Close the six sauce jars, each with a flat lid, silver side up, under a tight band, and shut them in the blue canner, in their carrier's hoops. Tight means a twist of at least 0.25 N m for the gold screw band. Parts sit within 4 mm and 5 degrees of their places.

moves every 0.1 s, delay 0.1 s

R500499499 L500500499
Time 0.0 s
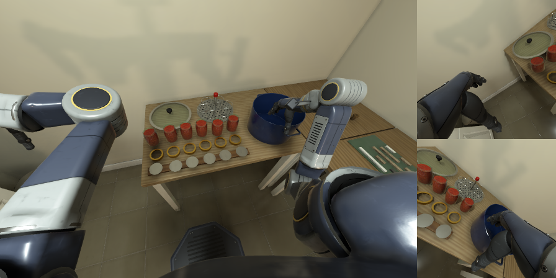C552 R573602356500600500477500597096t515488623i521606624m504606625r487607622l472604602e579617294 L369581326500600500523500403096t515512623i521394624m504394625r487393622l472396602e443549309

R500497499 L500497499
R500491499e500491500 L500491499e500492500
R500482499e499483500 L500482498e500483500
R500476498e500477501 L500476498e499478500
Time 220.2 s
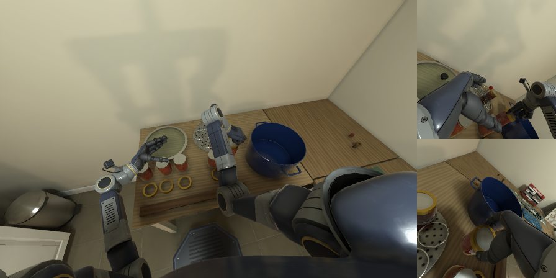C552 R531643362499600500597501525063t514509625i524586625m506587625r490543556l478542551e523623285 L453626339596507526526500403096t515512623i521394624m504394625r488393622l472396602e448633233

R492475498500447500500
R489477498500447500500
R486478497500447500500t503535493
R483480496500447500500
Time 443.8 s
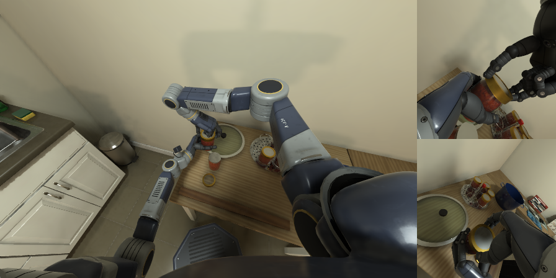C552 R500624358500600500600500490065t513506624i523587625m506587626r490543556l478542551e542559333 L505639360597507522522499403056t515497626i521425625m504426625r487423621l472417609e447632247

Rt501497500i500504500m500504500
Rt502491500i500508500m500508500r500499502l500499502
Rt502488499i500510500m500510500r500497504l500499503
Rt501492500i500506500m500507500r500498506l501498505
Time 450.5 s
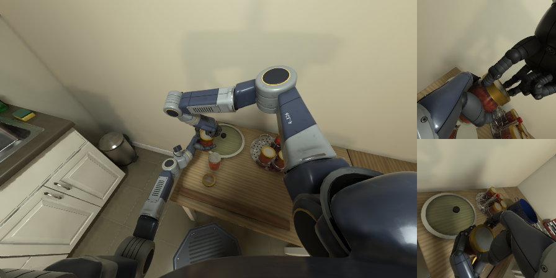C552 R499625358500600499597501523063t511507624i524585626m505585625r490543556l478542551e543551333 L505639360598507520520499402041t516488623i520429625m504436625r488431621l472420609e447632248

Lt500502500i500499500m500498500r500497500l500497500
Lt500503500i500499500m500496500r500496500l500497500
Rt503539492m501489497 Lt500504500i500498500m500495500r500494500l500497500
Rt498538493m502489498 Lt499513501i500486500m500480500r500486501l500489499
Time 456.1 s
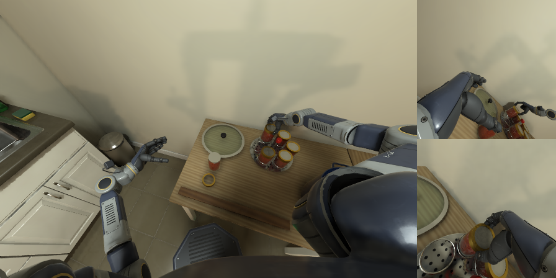C552 R594653391497600504498496600062t515509625i524587625m506586625r490543556l478542551e613565296 L453626339596507526526500404096t515512623i521394624m504394625r488393622l473398604e448633232

R499512499
R499509498
R499506498
R499502499e498501503
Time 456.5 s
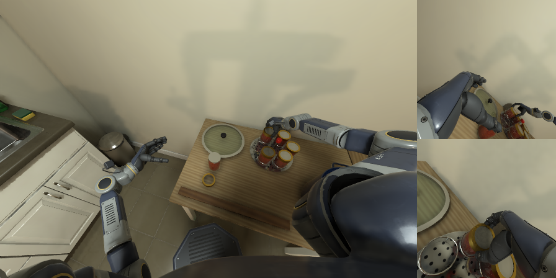C552 R594658391497600504498496600062t515509625i524587625m506586625r490543556l478542551e612568296 L453626339596507526526500404096t515512623i521394624m504394625r488393622l473398604e448633232

R499499499
hold
L499499499
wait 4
R499499499
hold
hold
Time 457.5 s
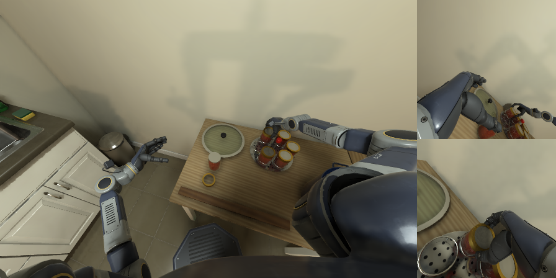C552 R594658392497600505498495600062t515509625i524587625m506586625r490543556l478542551e612569297 L453626339596507526526500404096t515512623i521394624m504394625r488393622l473398604e448633233

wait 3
Rt501518498i498490500m501492499
Rt500499500i500499500m500499500
Rt500499500i500502500m500501500
R499499498t500498500i500503500m500503500
Rt500498500i500504500m500504500
Rt500491499i500507500m500508500r500499502l500499501
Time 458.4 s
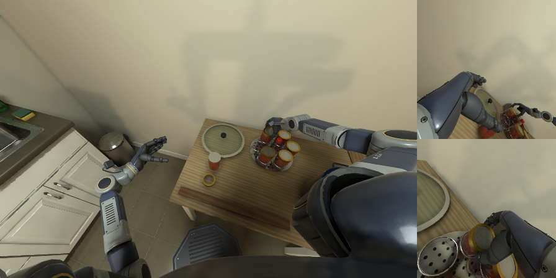C552 R594659391497600505498495600068t515505624i524589625m506588625r490543556l478542551e612569297 L453626339596507526526500404096t515512623i521394624m504394625r488393622l473398604e448633233

Rt500488499i499509500m500512500r500497503l501497503
Rt500491500m500507500r500498506l501498505
Rt500497500i499502500r500499504
Ri500499500r500500503l500500502
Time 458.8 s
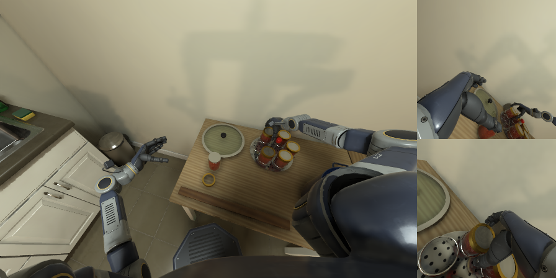C552 R594659391497600504498496600089t515494624i524599625m506599625r490540560l479539554e612569297 L453626339596507526526500404096t515512623i521394624m504394625r488393622l473398604e448633233

Rr500500502l500500502
Rr500500502
R500495499r500500502l500500502
R500489499r500500502l500500502
R496480497r500500502
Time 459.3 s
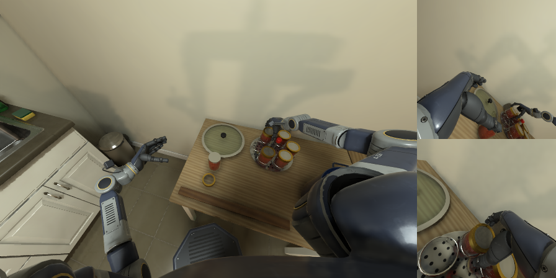C552 R594658391497600504498496600088t515495624i524598625m506598625r490540564l478539557e612568297 L453626339596507526526500404096t515512623i521394624m504394625r488393622l473398604e448633233

R490471493l501500502e504472497
R484471488500494500500
R478479484500483500500
R475486482499474500500e509524479
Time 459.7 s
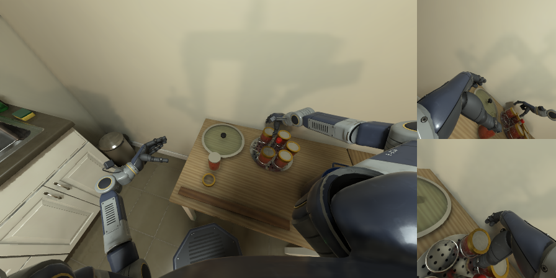C552 R590648389497600505494495600088t515495624i524598625m506598625r490540566l479539560e614560295 L453626339596507526526500404096t515512623i521394624m504394625r488393622l473398604e448633233

R472489480499469500500e506541477
R466492476500462500500e499550481
R462495472500456499500e493541494
R457497469500451499500e490523508
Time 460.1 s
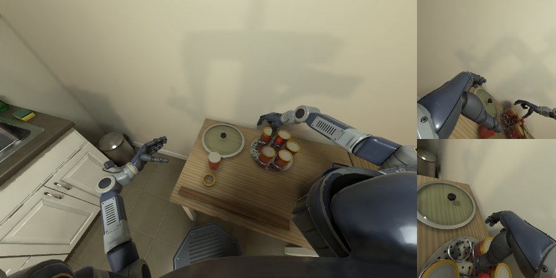C552 R578643380496600502450496586088t515495624i524598625m506598625r490540566l479539560e616575286 L453626339596507526526500404096t515512623i521394624m504394625r488393622l473398604e448633233

R453498468499447500500e488510519
R453498467499446500500e485504528
R453498465500446499500e482502532
R453499463500446499500e479498535
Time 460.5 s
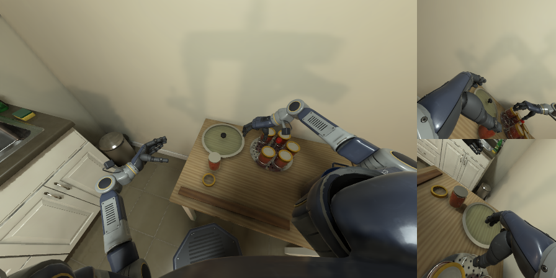C552 R558642367497600500403497526088t515495624i524598625m506598625r490540566l479539560e612581292 L453626339596507526526500404096t515512623i521394624m504394625r488393622l473398604e448633233

R452499463499446499500e473496540
R452500464500446499500e468495541
R451501464500446499500e462494542
R451499466500446499500e455490543
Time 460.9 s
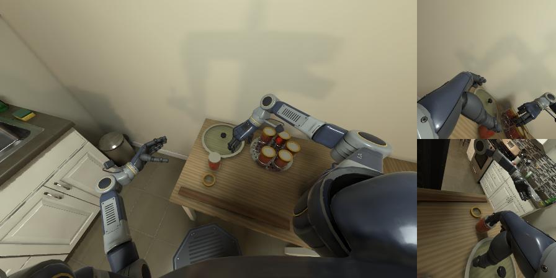C552 R538642351499600499416498446088t515495624i524598625m506598625r490540566l479539560e601580307 L453626339596507526526500404096t515512623i521394624m504394625r488393622l473398604e448633233

R451498468500447500500e448488541
R452501467501447500500e441492536
R454507466501449500500e438498528
R459520469500460500500e443507518
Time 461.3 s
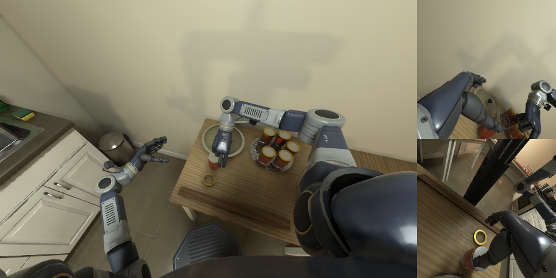C552 R517642337500600500482500402088t515495624i524598625m506598625r490540566l479539560e580575325 L453626339596507526526500404096t515512623i521394624m504394625r488393622l473398604e448633232

R466533474500474500500e452516508
R478541484500487500500e467520500
R489543493e478520496
R496538498e487518495
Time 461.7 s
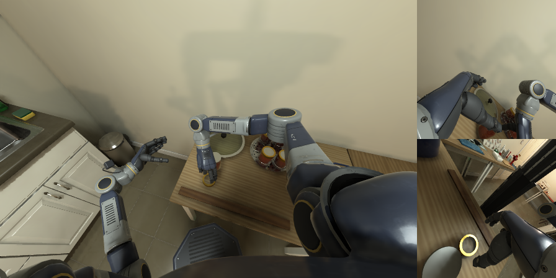C552 R502655327501600500526500404088t515495624i524598625m506598625r490540566l479539560e559581330 L453626339596507526526500404096t515512623i521394624m504394625r488393622l473398604e449633233

R500530499e494518493
R501520499
R501512499
R501506499
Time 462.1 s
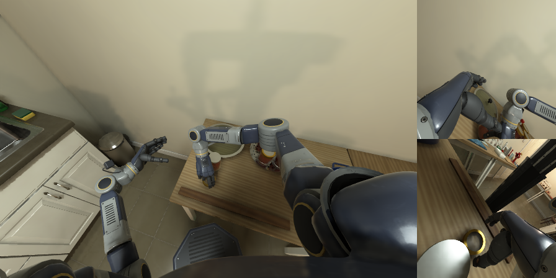C552 R501669326501600500526499404088t515495624i524598625m506598625r490540566l479539560e554589327 L453626339596507526526500404096t515512623i521394624m504394625r488393622l473398604e448633233

R501503498
hold
hold
hold
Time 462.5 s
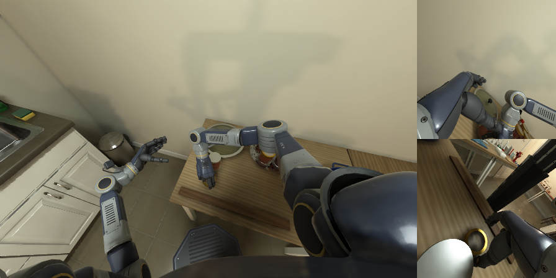C552 R501671326501600500526500403088t515495624i524598625m506598625r490540566l479539560e554590327 L453626339596507526526500404096t515512623i521394624m504394625r488393622l473398604e448633233

hold
hold
R501500500
hold
hold
R501500499
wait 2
R501504499
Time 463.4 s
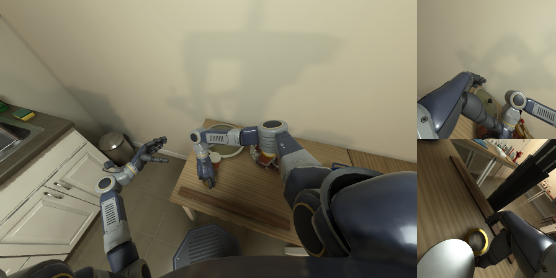C552 R501671326500600500526500403088t515495624i524598625m506598625r490540566l479539560e555590327 L453626339596507526526500404096t515512623i521394624m504394625r488393622l473398604e448633233

R501510499
R501515499
R501517500
R500515499
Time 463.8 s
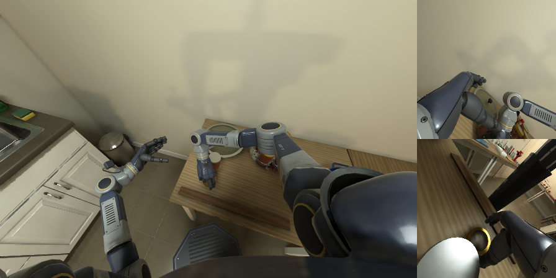C552 R502675326501600500526500403088t515495624i524598625m506598625r490540566l479539560e553592326 L453626339596507526526500404096t515512623i521394624m504394625r488393622l473398604e448633233

R500512498
R501508498
R500505499
hold
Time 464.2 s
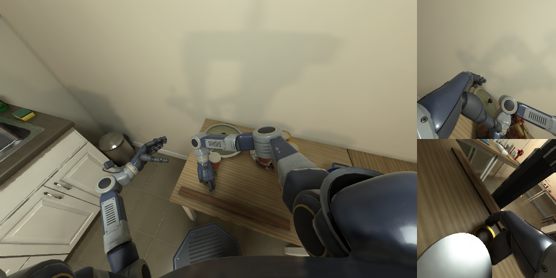C552 R502681326500600500526500403088t515495624i524598625m506598625r490540566l479539560e551595324 L453626339596507526526500404096t515512623i521394624m504394625r488393622l473398604e448633233

hold
hold
Rt500510500i500492500m500492500
Rt500514500i500488500m500488500
Rt500513500i500488500m500488500
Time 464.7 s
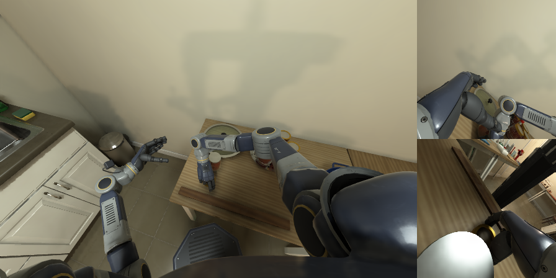C552 R501682326500600500526500403078t515500624i524593625m506594625r490540566l479539560e551595324 L453626339596507526526500404096t515512623i521394624m504394625r488393622l473398604e448633233

Rt500513500i500488500m500488500
Rt500506500i500498500m500499500
Rt501520499i499493500m500493499r500501498l500500498
Rt503534495i498487499m500488498r500500497l500500497
Rt503537493i498482499m500484497r500500497
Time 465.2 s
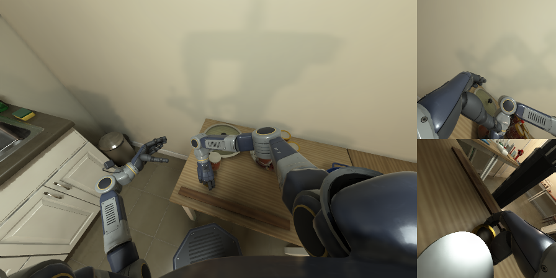C552 R501681326500600500526500403065t515508624i524587625m506588625r490541565l479539559e551595324 L453626339596507526526500404096t515512623i521394624m504394625r488393622l473398604e448633233

Rt503537493i498480498m500482497r500500497l501500497
Rr500500497
Rr500500497l501501498
Rr500500497l500500498
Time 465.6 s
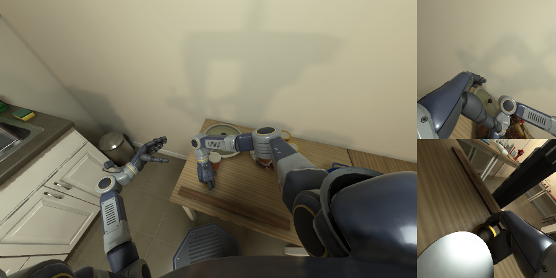C552 R501681326500600500526500403063t515509624i524587625m506587625r490540561l479539556e551595324 L453626339596507526526500404096t515512623i521394624m504394625r488393622l473398604e448633233

R501497500
R501492500r500501497l500500498
R501484499e505490505
R501474500500501501500
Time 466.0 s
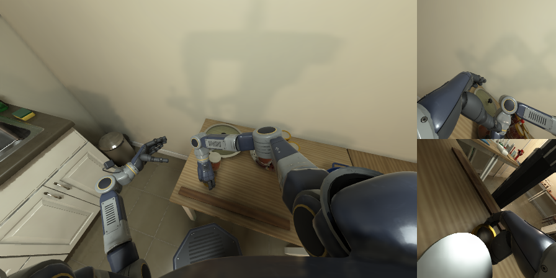C552 R502679326500600500526500403063t515508624i524587625m506587625r491541558l479540553e553593325 L453626339596507526526500404096t515512623i521394624m504394625r488393622l473398604e448633233

R501464502500502500500r499501499l500501499
R502453503500503500500e515479508
R505448509500504500500e517475508
R509451519500505500500r500501499l500501499e514476507
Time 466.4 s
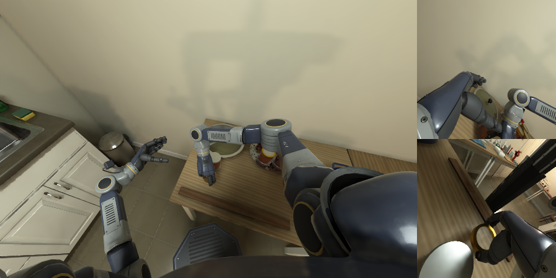C552 R502665327500600500524500403063t515508624i524587625m506587625r490541557l479540552e558587327 L453626339596507526526500404096t515512623i521394624m504394625r488393622l473398604e448633233

R512462528499505500500e509480505
R513479534499504500500e500487504
R512494533500503500500e495492503
R510503527e492497502
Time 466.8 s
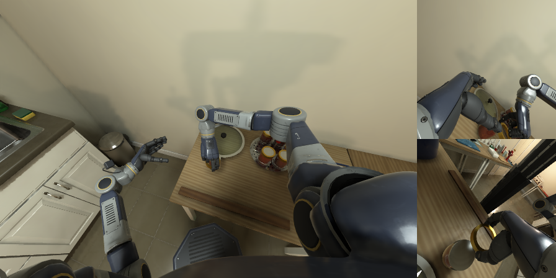C552 R507648339500600500517500401063t515508624i524587625m506587625r490542556l478541551e562578330 L453626339596507526526500404096t515512623i521394624m504394625r488393622l473398604e448633233

R508507518
R504508507
R501506501
R500504499
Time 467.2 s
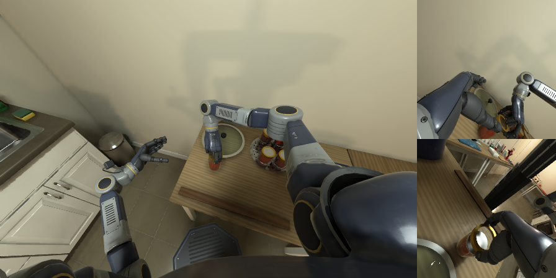C552 R510651347500600500515500401063t515508624i524587625m506587625r490542556l478541551e560578330 L453626339596507526526500404096t515512623i521394624m504394625r488393622l473398604e448633232

hold
hold
hold
hold
R501499500500507500500
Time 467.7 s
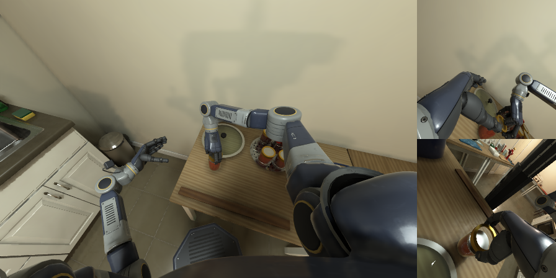C552 R510652348500600500516500401063t515508624i524587625m506587625r490542556l478541551e559579330 L453626339596507526526500404096t515512623i521394624m504394625r488393622l473398604e448633233

R500500501500516500500
R499501502501525500500
R499502502501531499500e521506493
R500503500501532500500
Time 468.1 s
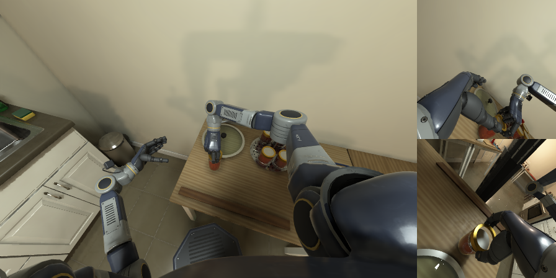C552 R510652349500600501487501401063t515508624i524587625m506587625r490542556l478541551e563581329 L453626339596507526526500404096t515512623i521394624m504394625r488393622l473398604e448633233

R501503499501530500500
R500503499500526500500e521507490
R500503499500521500500
R500504499500515500500
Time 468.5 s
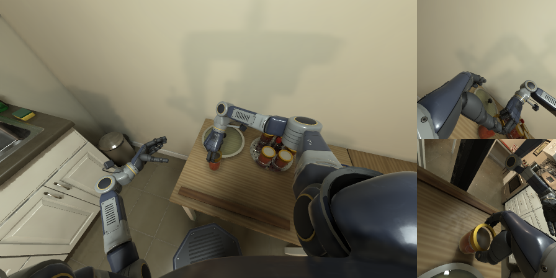C552 R510654349501600501446501416063t515508624i524587625m506587625r490542556l478541551e574584325 L453626339596507526526500404096t515512623i521394624m504394625r488393622l473398604e448633233

R499505499500509500500
R499505499501504500500
R500503499501498500500
R501501498500484501500
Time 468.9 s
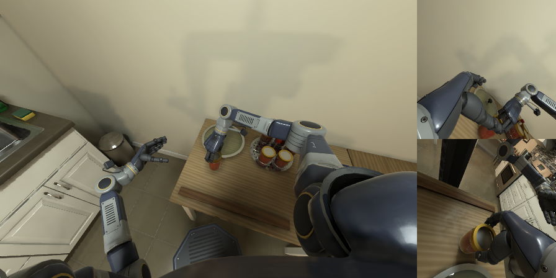C552 R510656349502600501437502422063t515508624i524587625m506587625r490542556l478541551e577586322 L453626339596507526526500404096t515512623i521394624m504394625r488393622l473398604e448633233

R500500498500471500500e472492514
R499500499500465500500
R499500499500463500500 L499500499
R500500498500463499500e468491509
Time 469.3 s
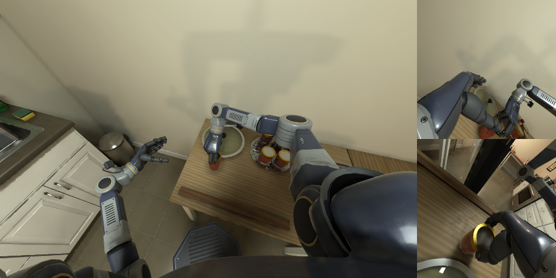C552 R510657349500600501476501403063t515508624i524587625m506587625r490542556l478541551e568584327 L453626339596507526526500404096t515512623i521394624m504394625r488393622l473398604e448633233

R501501498501466499500
R500504499501480500500
R501507499500494500500
R502509499
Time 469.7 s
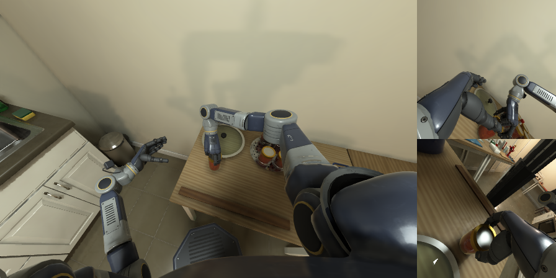C552 R510657349500600501515501401063t515508624i524586625m506587625r490542556l478541551e558581330 L453626339596507526526500404096t515512623i521394624m504394625r488393622l473398604e448633233

R501510500
R501509500501503500500
R500502500501506500500
R500501499501511500500
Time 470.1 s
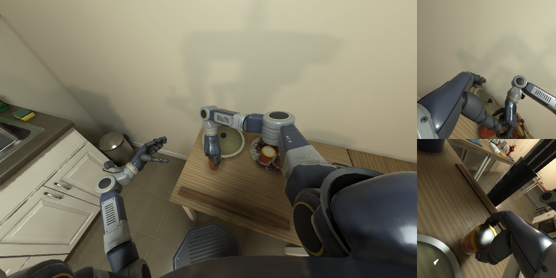C552 R510659349500600501513501401063t514508624i524586625m506587625r490542556l478541551e556583329 L453626339596507526526500404096t515512623i521394624m504394625r488393622l473398604e448633233

R501501498500516500500e511501498
R502501498500524500500
R502501499500533500500
R502501499500544500500e537511486
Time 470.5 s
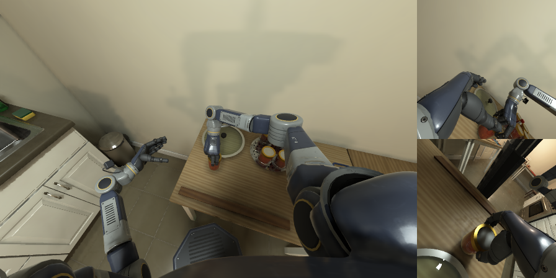C552 R510659349501600502484502401063t513508624i524586625m506587625r490542556l478541551e562583328 L453626339596507526526500404096t515512623i521394624m504394625r488393622l473398604e448633233

R502501499500553500500
R502501499500557501500e550513473
R502500499499557501500t506537492r500501500
R502500499499556501500e542510468
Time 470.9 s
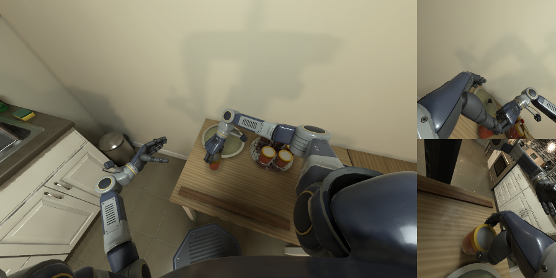C552 R510660348502600502420503441063t513508624i524586625m506587625r490542556l478541551e581588320 L453626339596507526526500404096t515512623i521394624m504394625r488393622l473398604e448633233

R501500498500554501500
R500500497500548501500
R499500497499542501500e518505479
R499500498499539501500e511512479
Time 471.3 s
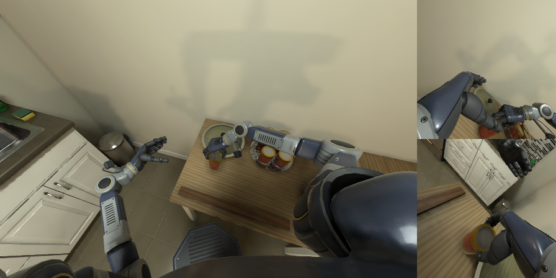C552 R510659349502600500401502512063t514508624i524586625m506587625r490543556l478541551e596590307 L453626339596507526526500404096t515512623i521394624m504394625r488393622l473398604e448633233

R499500498500538501500
R498500497500538501500
R498500497500539501500
R498500498500544501500
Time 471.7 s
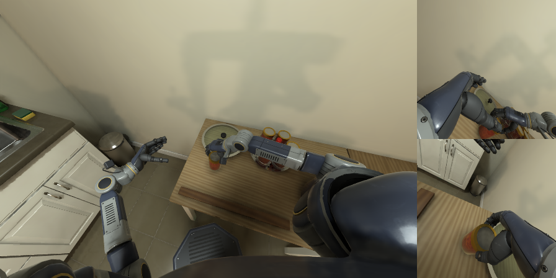C552 R510660348502600498427502569063t514508624i524586625m506587625r490543556l478541551e598602295 L453626339596507526526500404096t515512623i521394624m504394625r488393622l473398604e448633233

R498500499500549501500
R498500499500553500500
R497500500501556500500
R498500500501557500500e445525501
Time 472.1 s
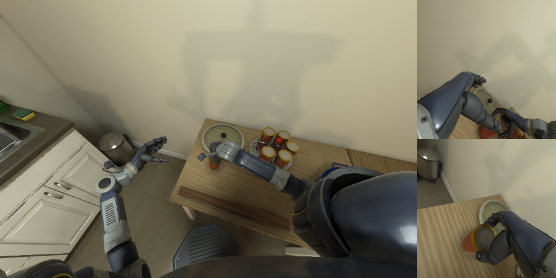C552 R509660349500600498496502600063t515508624i524586625m506587625r490543556l478541551e578622285 L453626339596507526526500404096t515512623i521394624m504394625r488393622l473398604e448633233

R500501500500556500500e451510517
R501501500501556500500
R501501500501557500500e456495529
R500500499501547500500
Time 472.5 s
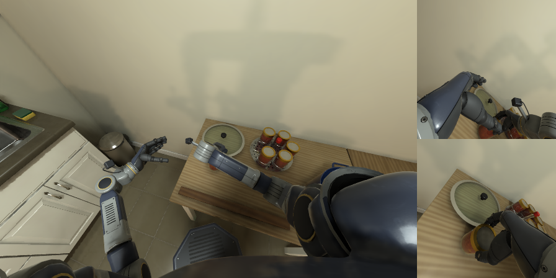C552 R509660349499600499564502577063t515508624i524586625m506587625r490543556l478541551e563624291 L453626339596507526526500404096t515512623i521394624m504394625r488393622l473398604e448633233

R500500499500528500500
R500499500500515501500e481502497
R499499501501511501500e476509484
R500499500501511500500e470511477
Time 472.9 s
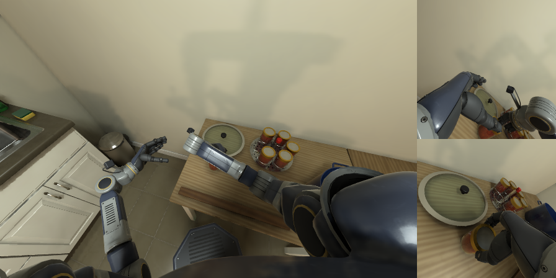C552 R509660349498600499589502546063t515508624i524586625m506587625r490543556l478541551e551623296 L453626339596507526526500404096t515512623i521394624m504394625r488393622l473398604e448633233

R502500499501511499500e470509478
R502500499500510499500e474505483
R502500499500510500500e476502487
R502500499501509500500e480500490
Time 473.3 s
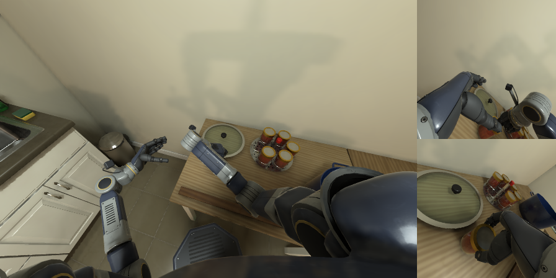C552 R509660349498600499595502532063t516508624i524586625m506587625r490543556l478541551e539627287 L453626339596507526526500404096t515512623i521394624m504394625r488393622l473398604e448633233

R502498499
R501495499500502500500e491500496
R501491500e487499494
R499489500e487498495
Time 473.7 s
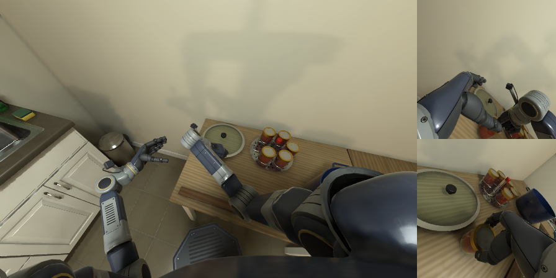C552 R509659348498600500597502525063t516508624i524586625m506587625r490543556l478541551e533627284 L453626339596507526526500404096t515512623i521394624m504394625r488393622l473398604e448633233

R500491499e492499497
Re496499499
R501497499
R501497499
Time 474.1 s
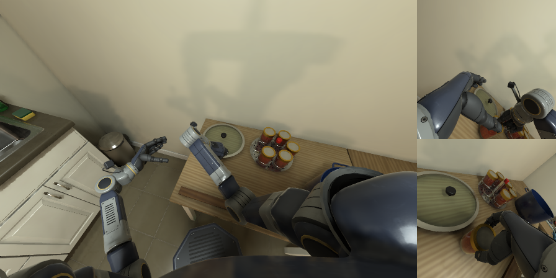C552 R509657349498600500597502525063t516508624i524586625m506587625r490543556l478541551e529627282 L453626339596507526526500404096t515512623i521394624m504394625r488393622l473398604e448633233

hold
hold
R500491500t502537492e491498497
R500484500500498500500e485498494
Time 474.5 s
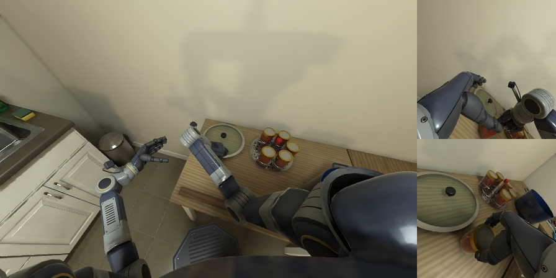C552 R510656348499600500597502525063t516508624i524586625m506587625r490543556l478541551e529627282 L453626339596507526526500404096t515512623i521394624m504394625r488393622l473398604e448633233

R499481499500488500500e494501493
R500480499500477500500
R500482500500464500500
R499484502500453500500
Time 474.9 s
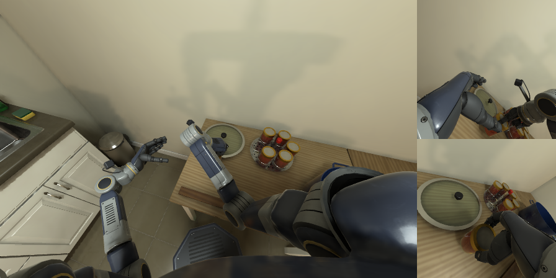C552 R509648349498600499587502549063t516508624i524586625m506587625r490543556l478541551e528627278 L453626339596507526526500404096t515512623i521394624m504394625r488393622l473398604e449633233

R498485502501447500500
R497485502501445500500t501537492
R497485503500445500500
R497485504501445500500
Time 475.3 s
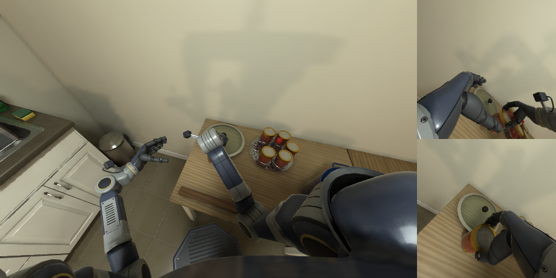C552 R508642350500600498525502597063t515508624i524586625m506587625r490543556l478541551e538631271 L453626339596507526526500404096t515512623i521394624m504394625r488393622l473398604e448633233

R496485504501445500500
R496486504500445501500
R496486505500445501500
R495486505501445501500
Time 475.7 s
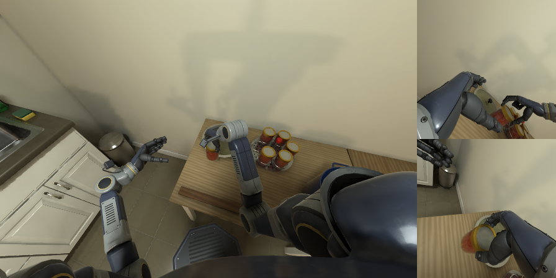C552 R506637352501600498445502583063t515508624i524586625m506587625r490543556l478541551e541631273 L453626339596507526526500404096t515512623i521394624m504394625r488393622l473398604e448633233

R495486505500445501500
R496486505500446501500
R496486504500451501500 L503500500
R496488503499458501500 L506501502
